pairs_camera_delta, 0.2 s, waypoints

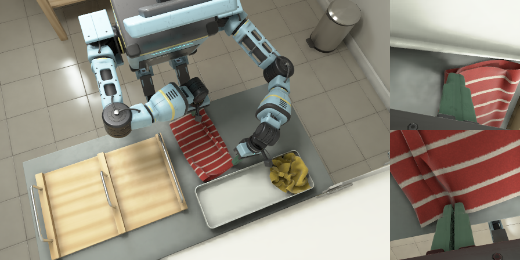R -3 -76 1293, -4 36 93, -94 31 -16, 2. L 166 130 1212, -46 55 69, -79 10 -60, 0. Base. Camera 1205, 4 -35 -94

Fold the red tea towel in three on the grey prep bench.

R: position x=+4 y=-1 z=+3 rotation rx=+0.4 ry=-0.1 rz=+0.0 grip=+13 | L: position x=-2 y=+0 z=-2 grip=+16 | base forward=+0 left=+0 turn_left=+0.0
